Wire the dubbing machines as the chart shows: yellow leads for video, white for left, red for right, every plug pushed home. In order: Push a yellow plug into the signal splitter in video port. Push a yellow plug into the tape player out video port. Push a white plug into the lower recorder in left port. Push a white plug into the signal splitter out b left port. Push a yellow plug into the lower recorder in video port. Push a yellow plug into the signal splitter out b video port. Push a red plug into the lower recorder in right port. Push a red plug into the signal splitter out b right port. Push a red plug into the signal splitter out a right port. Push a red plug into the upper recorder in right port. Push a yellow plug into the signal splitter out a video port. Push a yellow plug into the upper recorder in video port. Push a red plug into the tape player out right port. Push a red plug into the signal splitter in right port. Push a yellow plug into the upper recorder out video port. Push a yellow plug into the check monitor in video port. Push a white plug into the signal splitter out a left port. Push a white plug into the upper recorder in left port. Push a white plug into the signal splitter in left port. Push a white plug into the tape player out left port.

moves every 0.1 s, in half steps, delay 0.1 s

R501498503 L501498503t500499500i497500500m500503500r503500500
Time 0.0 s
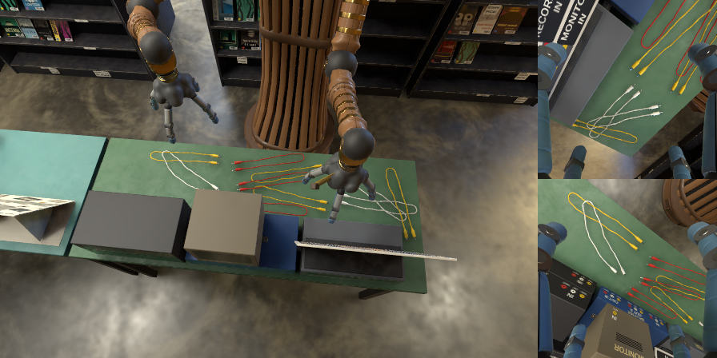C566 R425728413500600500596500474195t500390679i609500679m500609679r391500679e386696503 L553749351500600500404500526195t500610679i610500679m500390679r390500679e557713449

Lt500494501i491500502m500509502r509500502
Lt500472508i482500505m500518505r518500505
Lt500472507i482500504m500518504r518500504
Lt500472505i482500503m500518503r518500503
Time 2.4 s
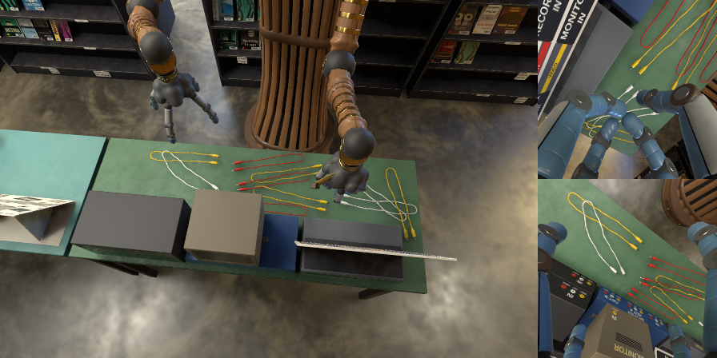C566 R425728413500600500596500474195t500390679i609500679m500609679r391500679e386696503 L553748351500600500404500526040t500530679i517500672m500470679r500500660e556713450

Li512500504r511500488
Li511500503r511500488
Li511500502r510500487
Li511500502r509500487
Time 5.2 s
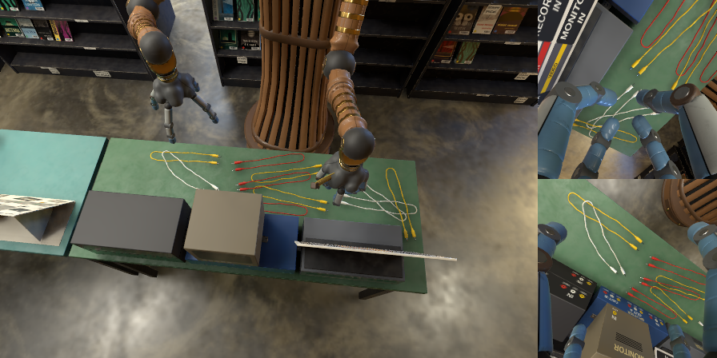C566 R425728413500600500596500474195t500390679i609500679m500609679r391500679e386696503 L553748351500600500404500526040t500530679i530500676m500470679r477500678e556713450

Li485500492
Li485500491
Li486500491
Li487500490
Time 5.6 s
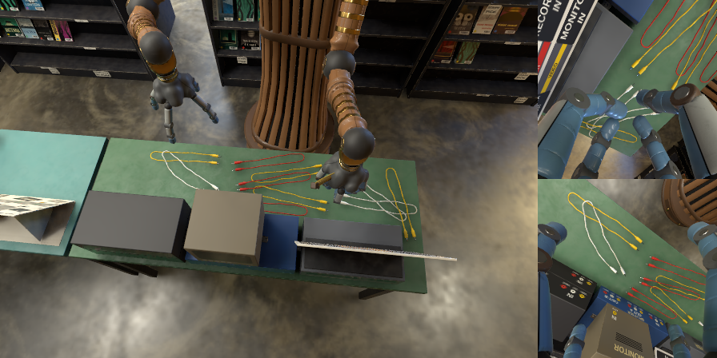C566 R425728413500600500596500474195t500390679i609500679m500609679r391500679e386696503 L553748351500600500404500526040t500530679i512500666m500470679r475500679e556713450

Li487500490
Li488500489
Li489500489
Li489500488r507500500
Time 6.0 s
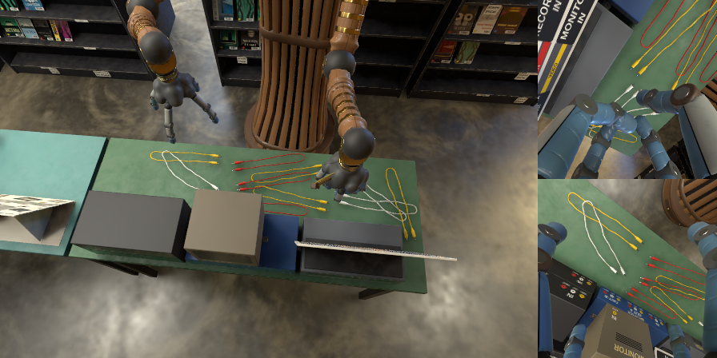C566 R425728413500600500596500474195t500390679i609500679m500609679r391500679e386696503 L553748351500600500404500526040t500530679i496500653m500470679r475500679e556713450

Li490500488r516500492
Li491500487r516500492
Li492500487r515500491
Li492500487r514500490
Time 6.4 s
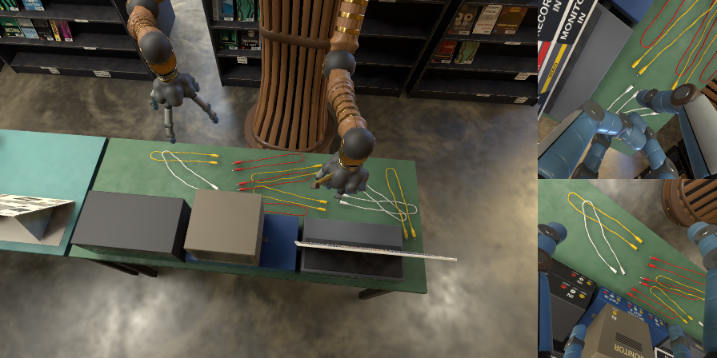C566 R425728413500600500596500474195t500390679i609500679m500609679r391500679e386696503 L553748351500600500404500526040t500530679i484500638m500470679r490500672e556713450

Li493500487r514500490
Li494500486r513500489
Li495500488r513500489
Li498500490r512500488
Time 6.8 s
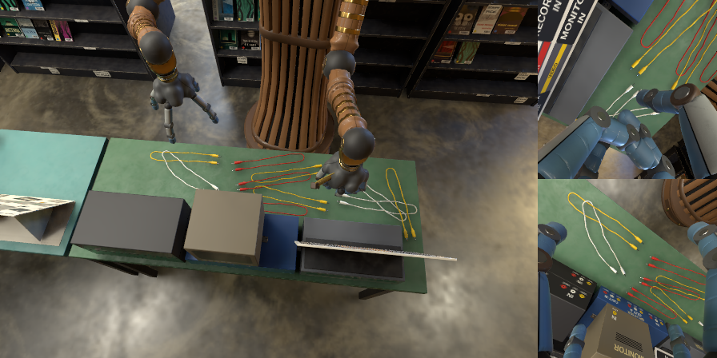C566 R425728413500600500596500474195t500390679i609500679m500609679r391500679e386696503 L553748351500600500404500526040t500530679i476500621m500470679r506500661e556713450

Li499500494r511500488
hold
hold
Lt500498499
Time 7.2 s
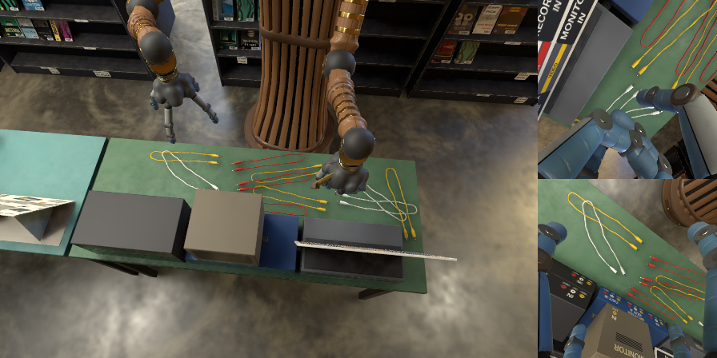C566 R425728413500600500596500474195t500390679i609500679m500609679r391500679e386696503 L553748351500600500404500526040t500530679i475500614m500470679r515500651e556713450

Rt500499498i498500499m500498499r502500499 Lt500496498
Rt500517505i482500505m500482505r518500505 Lt500496497
Rt500528508i482500505m500482505r518500505
Rt500528507i482500504m500482504r518500504
Rt500529504i482500503m500482503r518500503
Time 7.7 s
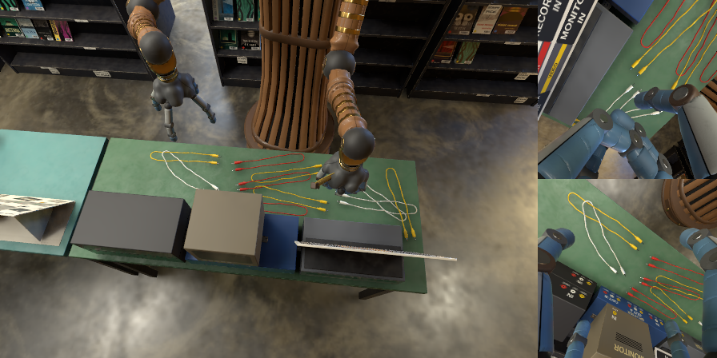C566 R425728413500600500596500474171t500406684i596500682m500596682r404500682e386696503 L553748351500600500404500526036t500526676i475500614m500470679r515500650e556713450

Rt500529501i482500502m500482502r518500502
Rt500529499i482500501m500482501r518500501
Rt500528496i482500500m500482500r518500500
Rt500522495i482500499m500482499r518500499
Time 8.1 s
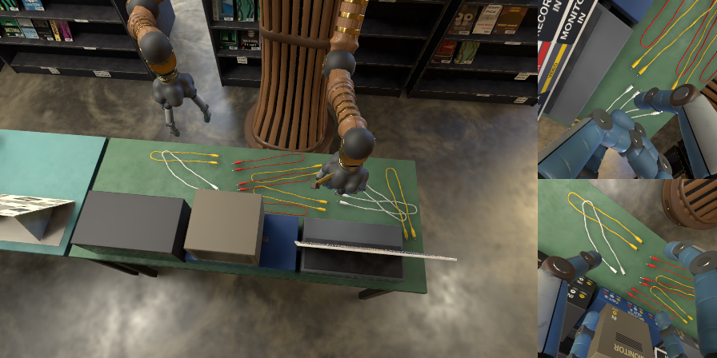C566 R425728413500600500596500474111t500444687i575500685m500575685r425500685e386696503 L553748351500600500404500526036t500526676i475500614m500470679r515500650e556713450

Rt500517493i482500498m500482498r518500498
Ri482500497m500482497r518500497
Ri483500497m500483497r517500497
Ri483500496m500485497r517500496
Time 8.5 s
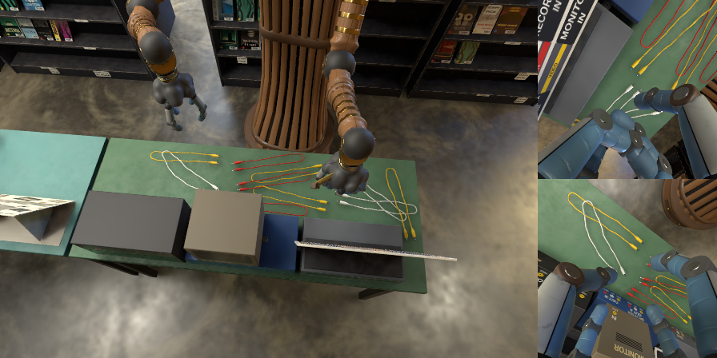C566 R425728413500600500596500474064t500469679i552500683m500552683r448500683e386696503 L553748351500600500404500526036t500526676i475500614m500470679r515500650e556713450

Ri483500495m500486497
Ri484500494m500487497
R503498504i484500493r503500499
Ri484500492
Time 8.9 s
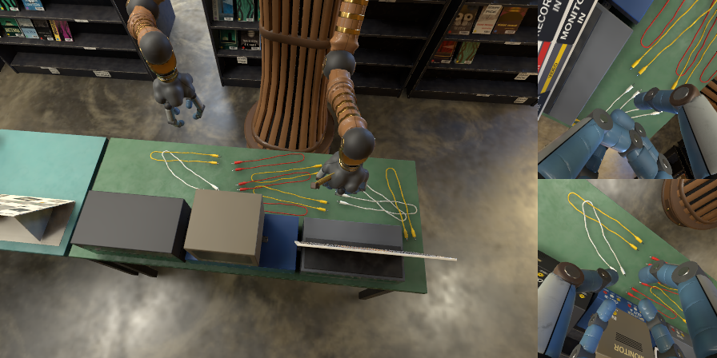C566 R425728413500600500596500474045t500470679i532500678m500534680r464500680e386696503 L553748351500600500404500526036t500526676i475500614m500470679r515500650e556713450

R503498504i485500492
Ri486500491
Ri486500490
Ri487500490
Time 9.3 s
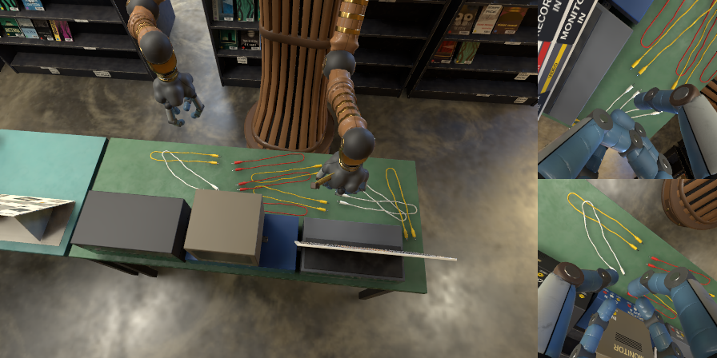C566 R425728413500600500596500474040t500470679i513500668m500530679r465500679e386696503 L553748351500600500404500526036t500526676i475500614m500470679r515500650e556713450

R514500498501506498500i487500489e497490487 L507496504499506502500e494496499
R533502492503514495500i488500489e496482476 L517494506497514505500e486498502
R550504485504520493500i489500488e496474467 L527492509496520509500e479498505
R564504480503526490500i490500488e496470460 L533490510495526511500e474494503
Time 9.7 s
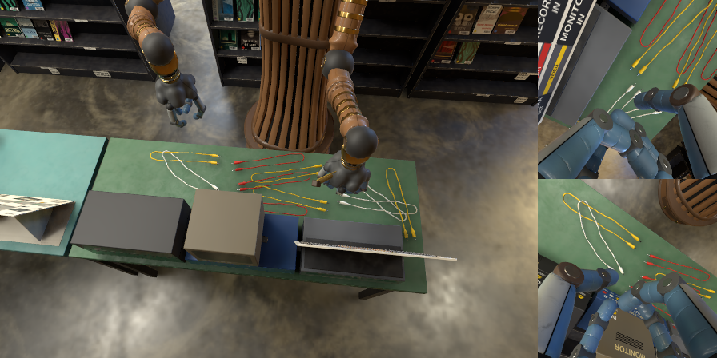C566 R428729412502600501595498469040t500470679i497500655m500530679r465500679e386695501 L555748352498600499405498531036t500526676i475500614m500470679r515500650e554713451

R568504480504528488500i490500487e496468460 L537490512495528511500e467490499
R569504483504528488500i491500487e496468460 L536492513496530509500e464486496
R569504483504530488500i492500487e496466462 L534492513496530509500e461480489
R570504481504530487500i493500486e499466462 L532492512497528510500e458472481
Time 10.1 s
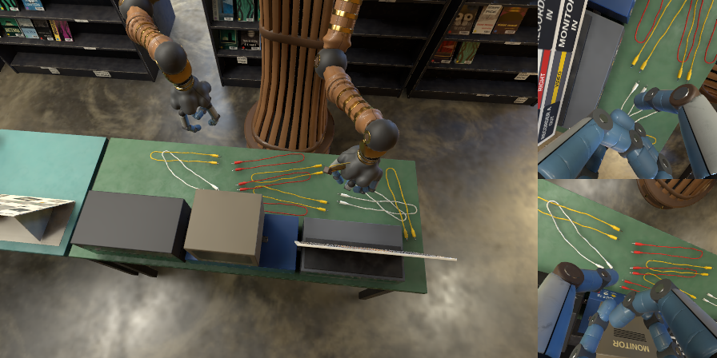C566 R442730408510599503586493450040t500470679i484500639m500530679r465500679e385688493 L562746354489599496414493551036t500526676i475500614m500470679r515500650e548712452

R570504481504530487500i493500486e502468461 L533492510497528510500e457466474
R568506480504530487500i494500486 L535490511496530509500e457460470
R570508481504528487500i496500488e532514476 L535490511496530509500e460454464
R569508483502528487500i499500491 L535488511496528509500e465450458
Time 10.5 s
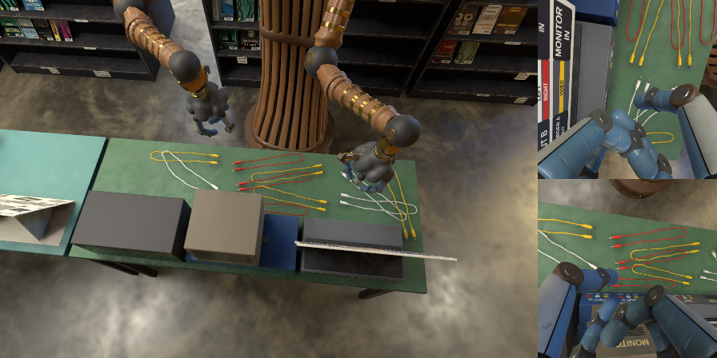C566 R458732403519598504571489431040t500470679i476500622m500530679r465500679e386683485 L569745356480598496429488569036t500526676i475500614m500470679r515500650e539706448

R569504483502530487500 L533488510496528509500e471446454
R570500481504530488500i500500498 L533488510497530510500e480444450
R570502481504528488500 L534488508497530510500e488442447
R570506481504530488500 L536488509496528509500e495442448
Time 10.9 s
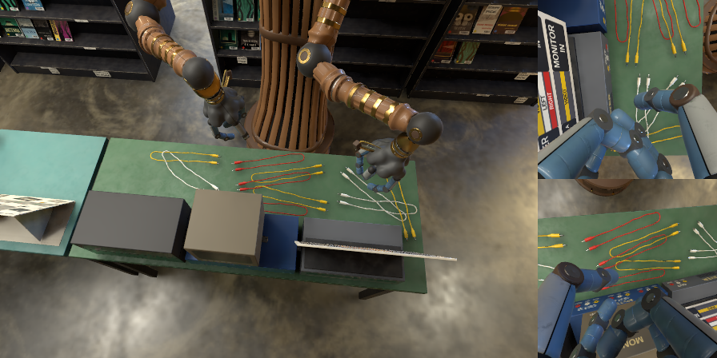C566 R473733399528596502553487416040t500470679i474500613m500530679r465500679e394687481 L576743358471596498447486584036t500526676i475500614m500470679r515500650e532696440

R569508483504530488500 L535488511496528509500e503442450
R569506483504528488500 L535488511496530509500e512442450
R567504482502528487500 L535488511496530507500e518444451
R565504481502530487500 L535488511496528509500e521448453
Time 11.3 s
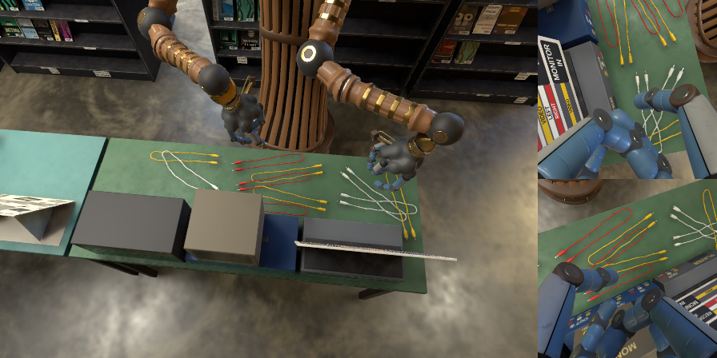C566 R489735394536593499532487406040t500470679i474500613m500530679r465500679e403692477 L583741360463593501469486594036t500526676i475500614m500470679r515500650e532684430

R564504483504530488500e550532494 L533490510496528509500e528450453
R566504484504530488500 L533490510497530510500e530452457
R566506484503530490500 L533488510497530510500e536454460
R567506482501530489500 L532488512496530509500e538458465
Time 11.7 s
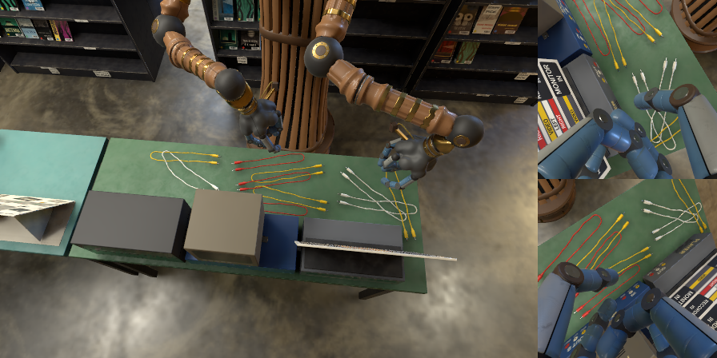C566 R504736389543590493508489401040t500470679i474500613m500530679r465500679e413698476 L590740362456590507492488599036t500526676i475500614m500470679r515500650e537673420

R568506485502528487500 L532488512496530509500e538460468
R568504485504528488500 L531490513496528509500e542464470
R566506484504530488500 L530490511496528509500e543468472
R564506483502530487500 L530490511496530509500e545470473
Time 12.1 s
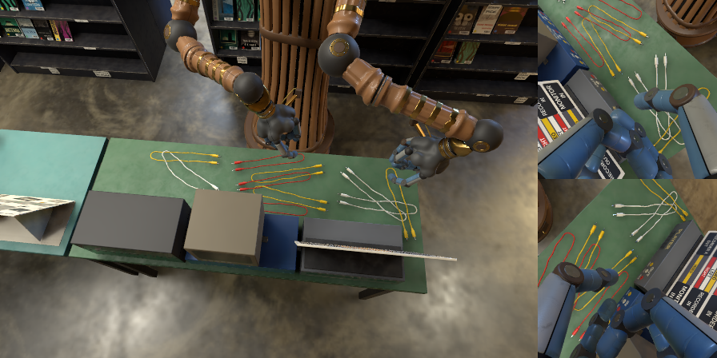C566 R519737385548587487486493401040t500470679i474500613m500530679r465500679e423701474 L597738365452586514515492599036t500526676i475500614m500470679r515500650e545665413

R559506485501528489500 L529490510496528509500e545472478
R554504487503526490500 L526490511496524509500e542474483
R545502491502522492500 L521490511496520507500e536480487
R535502493499518493500 L516492508497516505500e529486487
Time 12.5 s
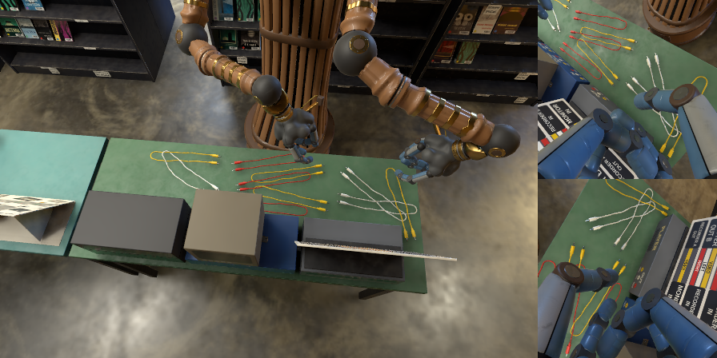C566 R533739380551584479464498407040t500470679i474500613m500530679r465500679e431703473 L604736366449583522536498593036t500526676i475500614m500470679r515500650e554659409

R521500495498510495500 L509492504498512504500
hold
R499498502
hold
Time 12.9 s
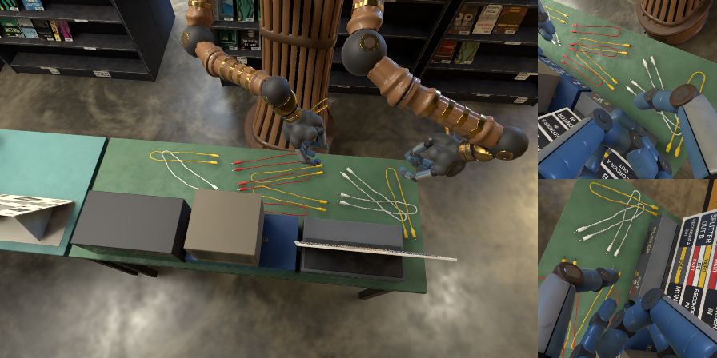C566 R539739378551582475457500410040t500470679i474500613m500530679r465500679e435705473 L607735367448582525544500590036t500526676i475500614m500470679r515500650e558657407

hold
hold
R498498504
R496498504 L497498505
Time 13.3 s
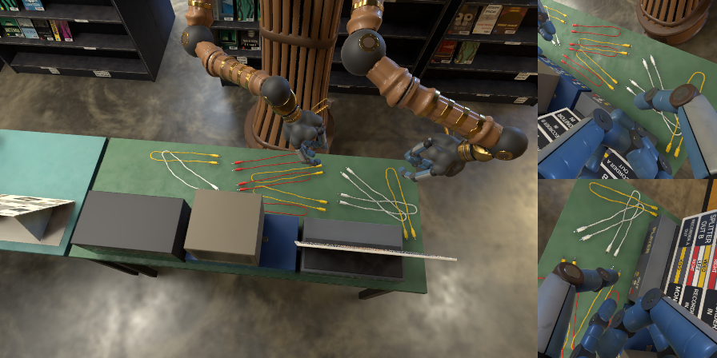C566 R539740379552582475457500410040t500470679i474500613m500530679r465500679e435705473 L606735367448582525544500590036t500526676i475500614m500470679r515500650e558657407

R496498504500502500500
L496498504
R498498504500500500500
hold
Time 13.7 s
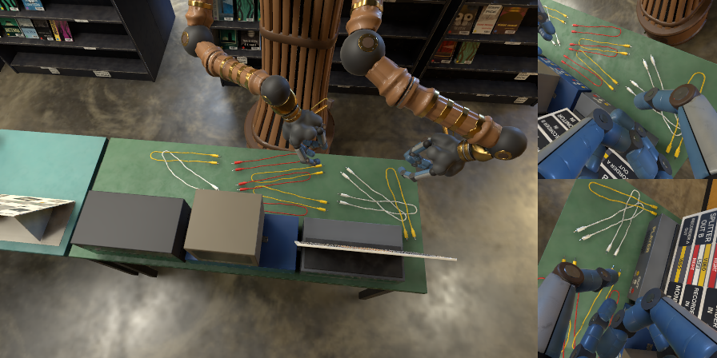C566 R538740379551582475456500410040t500470679i474500613m500530679r465500679e435706474 L606735367448582525544500590036t500526676i475500614m500470679r515500650e557657407

Rt500508500m500492500r507500500
Rr508500500
Rm500494500r516500493
Rr516500493
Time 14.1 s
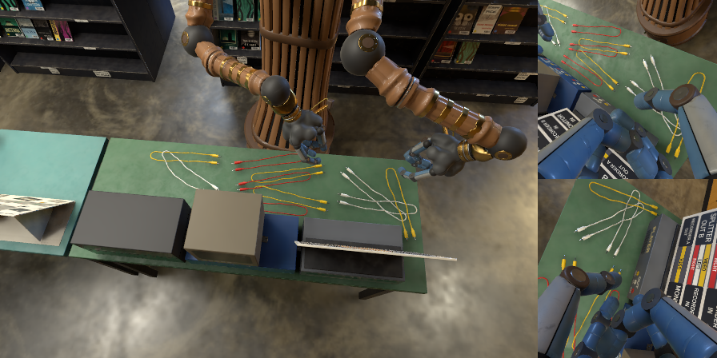C566 R538740379551582475456500410027t500477679i474500613m500524679r471500679e435706474 L606735367448582525544500590036t500526676i475500614m500470679r515500650e557657407

Rr515500492 L498496504
Rr515500491
Rr514500490
Rr514500490
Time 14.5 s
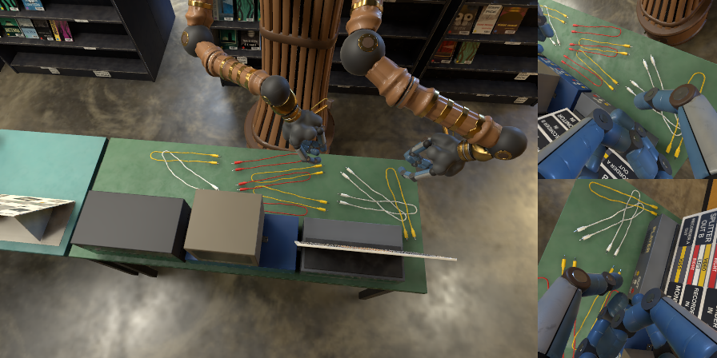C566 R538740379551582475456500410025t500478679i474500613m500523679r491500668e435706474 L606735367448582525544500590036t500526676i475500614m500470679r515500650e557657407

Rr513500489
Rr512500490
Rr511500491
Rt500501499r510500492
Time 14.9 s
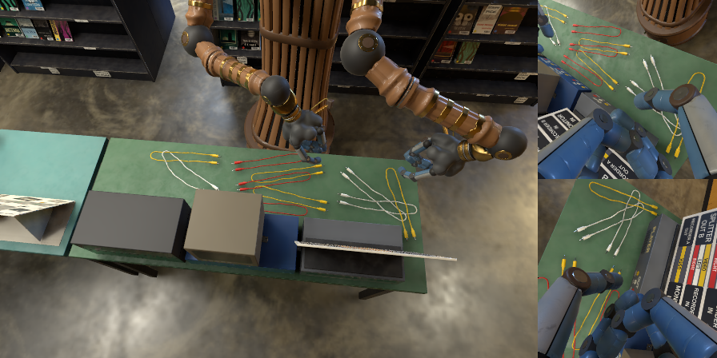C566 R538740379551582475456500410025t500478679i474500613m500523679r507500655e435706474 L606735367448582525544500590036t500526676i475500614m500470679r515500650e557657407

Rt500503498r509500492
Rt500503497r508500492
Rt500503498r506500495 B505496505
B514489513
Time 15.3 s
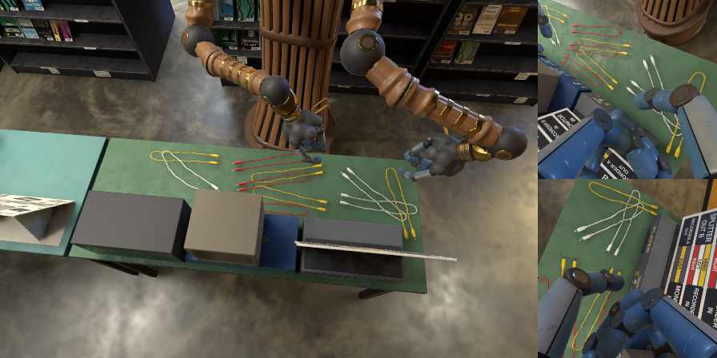C566 R538740379551582475456500410022t500481676i474500613m500523679r516500648e435706474 L606735367448582525544500590036t500526676i475500614m500470679r515500650e557657407

B523482522
B530477527
B534474531
B536473533
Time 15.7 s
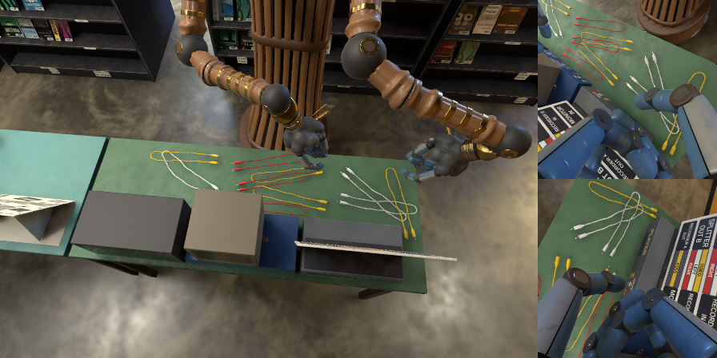C566 R539740372553582478463500407021t500482676i475500613m500522679r516500649e430705461 L608735365446582521537500593036t500526676i475500614m500470679r515500650e556657403

B535473532
B531476529
B525481524
B518487517
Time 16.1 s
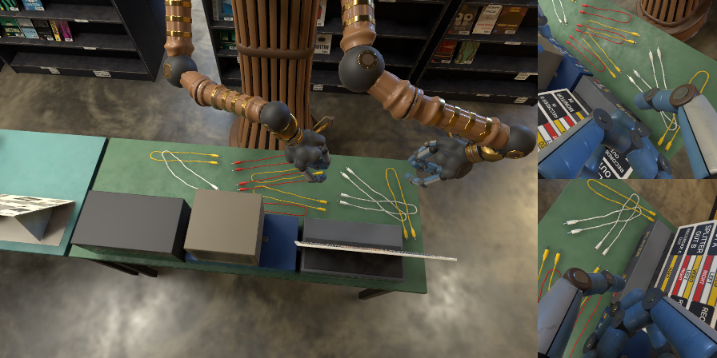C566 R541740362555582484472500404021t500482676i475500613m500522679r516500649e424705441 L610735362445582516528500596036t500526676i475500614m500470679r515500650e555657395

B509494508
hold
hold
hold
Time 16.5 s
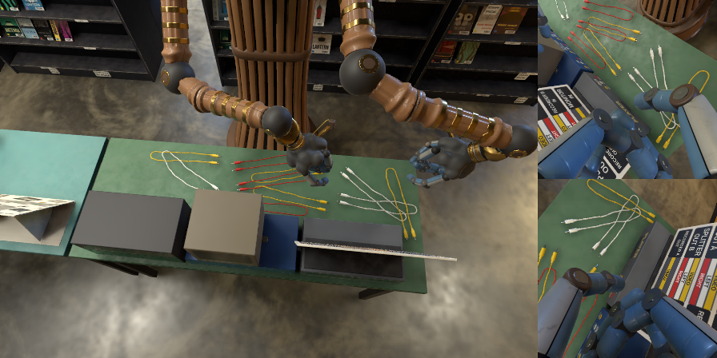C566 R542740360555582485474500403021t500482676i475500613m500522679r516500649e423706434 L611735362444582515526500596036t500526676i475500614m500470679r515500650e555657392

hold
hold
hold
hold
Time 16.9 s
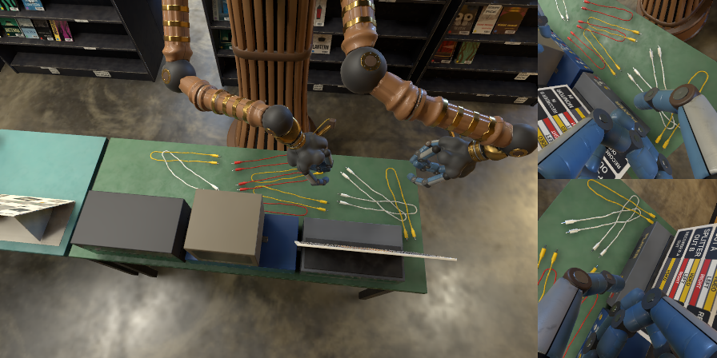C566 R542740361555582485474500403021t500482676i475500613m500522679r516500649e423706434 L611735362444582515526500597036t500526676i475500614m500470679r515500650e556657392

hold
hold
Rr498500505
hold
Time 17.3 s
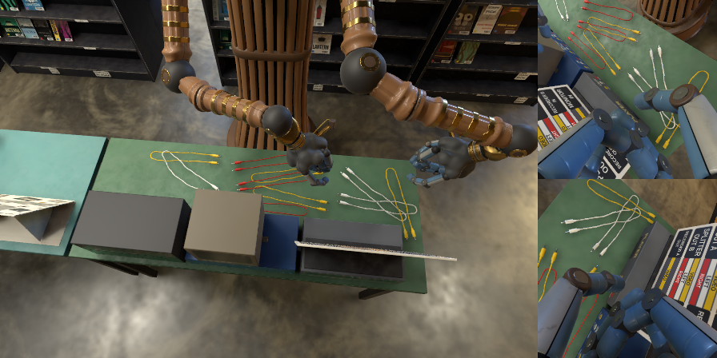C566 R542739361555582485474500404021t500482676i475500613m500522679r516500649e423706434 L611735362444582515526500596036t500526676i475500614m500470679r515500650e555657392

Rr498500505
Rr499500503
hold
hold
hold
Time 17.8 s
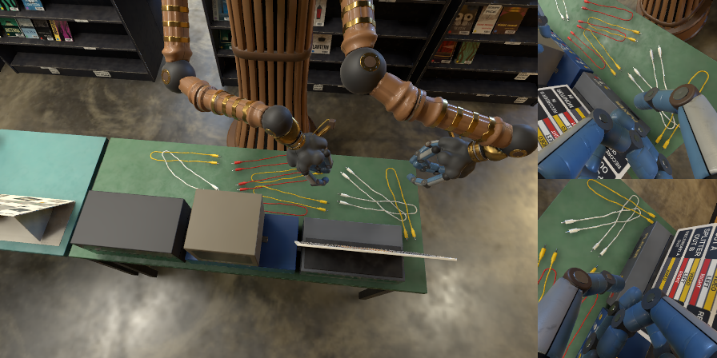C566 R542740361555582485474500404021t500482676i475500613m500522679r512500656e423706434 L611735362444582515526500596036t500526676i475500614m500470679r515500650e555657392

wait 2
Lt500493500m500508500r499500505
hold
Lr499500504
hold
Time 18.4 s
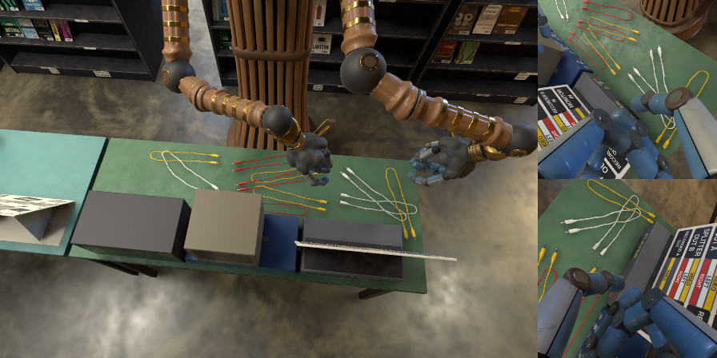C566 R542740361555582485474500404021t500482676i475500613m500522679r512500656e423706434 L611735362444582515526500597023t500520676i475500614m500476679r513500656e555657392

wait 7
L496496503
hold
hold
hold
R496500503 L496500503
R496508503e503506495 L496508503e507506499
R499520502e503518495 L498518504e507516499
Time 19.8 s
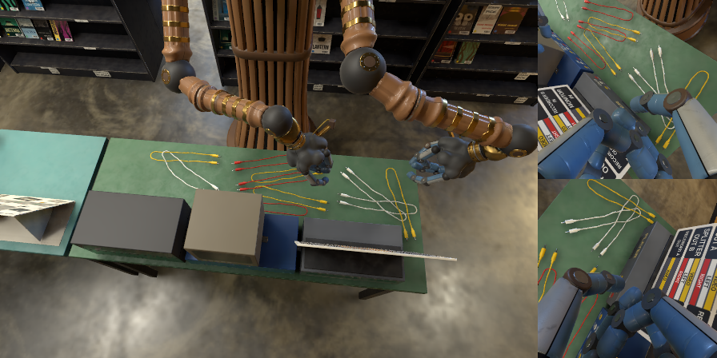C566 R542740361555582485474500403021t500482676i475500613m500522679r512500656e423706434 L611735362444582515526500597021t500519676i475500614m500478679r512500657e555657392

R499530502e503530495 L499528502e507530499
R499536502e502536496 L497538501e506540501
R496546503e503540499 L497546501e508546502
R496548503e503540499 L498548504e508546502
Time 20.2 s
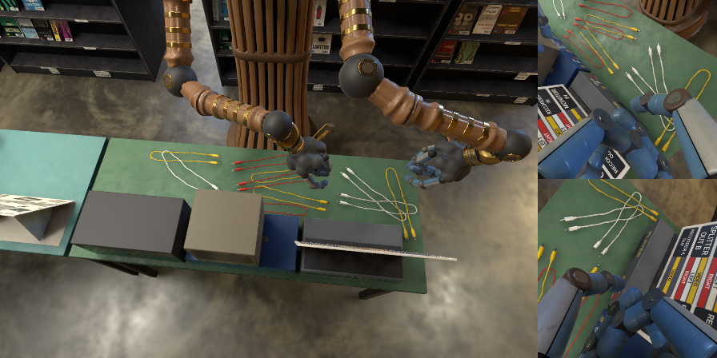C566 R542747360555582485474500404021t500482676i475500613m500522679r512500656e423712434 L611742362444582515526500597021t500519676i475500614m500478679r512500657e555663392

R498542504e504540497 L498542504e506542501
R498540504e504538497 L498540504e506542501
R498538504e502536496 L496536503e504540500
R499538502e503536495 L496536503e504540500
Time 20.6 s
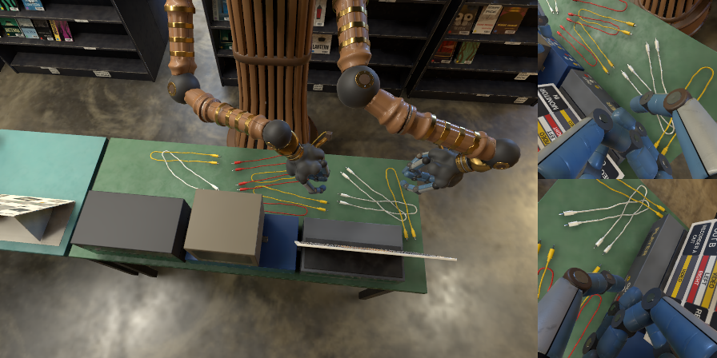C566 R542757361555582485474500403021t500482676i475500613m500522679r512500656e423722435 L611752362444582515526500596021t500519676i475500614m500478679r512500657e556673392

R499538502e503538495 L498538504e506542501
R496536503e503538495 L498538504e506542501
R496536503e502538496 L498538504e506540501
R498538504e502536496 L498538504e506540501
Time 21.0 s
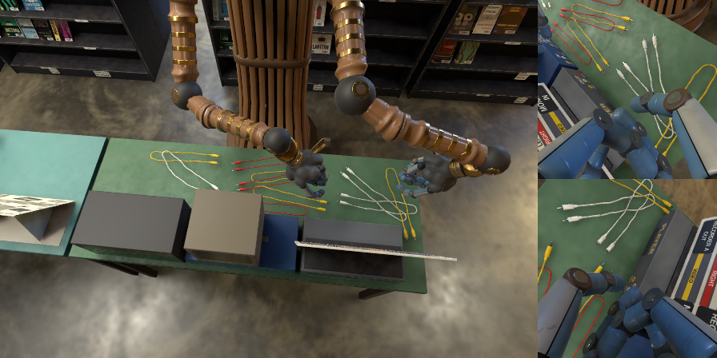C566 R542766360555582485474500403021t500482676i475500613m500522679r512500656e423731435 L611761362444582515526500597021t500519676i475500614m500478679r512500657e556682392

R499536502e503534495 L498534504e506538501
R499536502e503534495 L497534501e504538500
R498536504e503536495 L497536501e504538500
R496538503e502538496 L498538504e506540501
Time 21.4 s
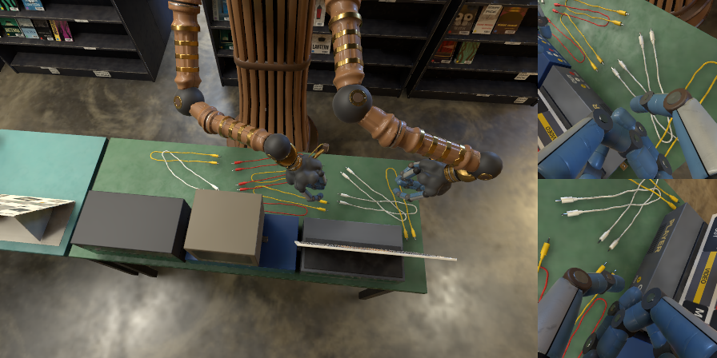C566 R542775360555582485474500403021t500482676i475500613m500522679r512500656e423739435 L611770362444582515526500597021t500519676i475500614m500478679r512500657e556691392

R497536501e502536496 L498536504e506540501
R499536502e502536496 L498536504e506540501
R498538504e502536496 L499536502e506540501
R498534504e502536496 L499534502e504538500
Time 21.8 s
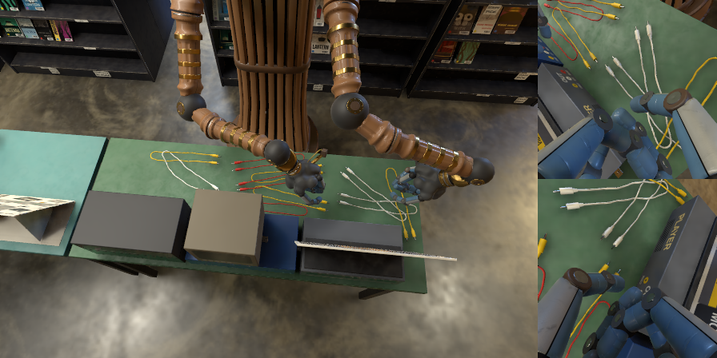C566 R542783360555582485474500404021t500482676i475500613m500522679r512500656e423748435 L611779362444582515526500596021t500519676i475500614m500478679r512500657e556699392

R499524502e502532492 L496524503e504534497
R499514502 L496512503
Re501506494 Le504508500
hold
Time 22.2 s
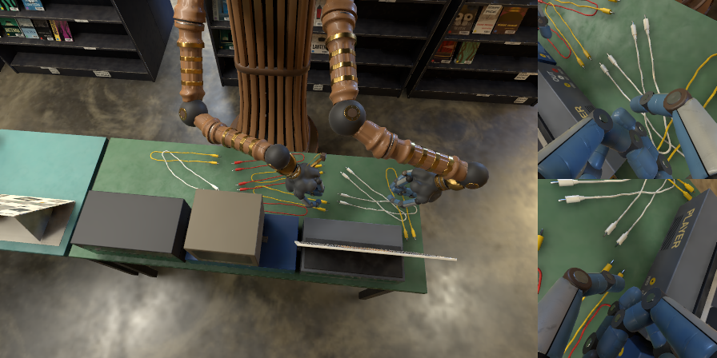C566 R542789360555582485474500403021t500482676i475500613m500522679r512500656e423755434 L611785362444582515526500596021t500519676i475500614m500478679r512500657e555706392

hold
hold
L499500502
Rm500497500
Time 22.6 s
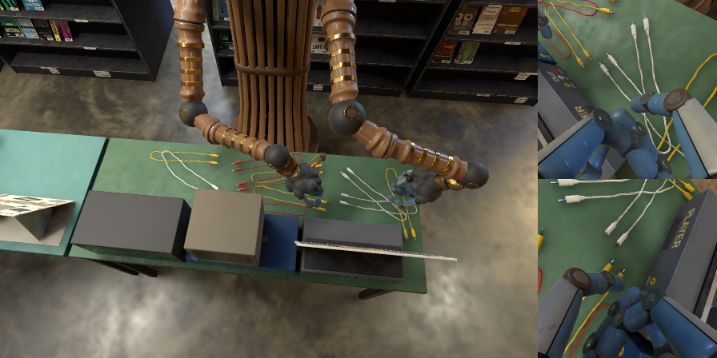C566 R542789360555582485474500404021t500482676i475500613m500522679r512500656e423755434 L611785362444582515526500596021t500519676i475500614m500478679r512500657e555706392

hold
hold
hold
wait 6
R503518499497502501500
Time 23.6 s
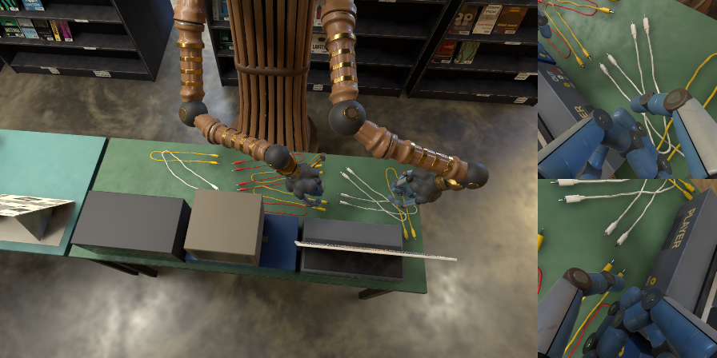C566 R542789360555582485474500404018t500482676i475500613m500520679r512500656e423755434 L611785362444582515526500597021t500519676i475500614m500478679r512500657e555706392

R507538495
R511550492496502500500
R509554491493504501500
R510552494493504501500
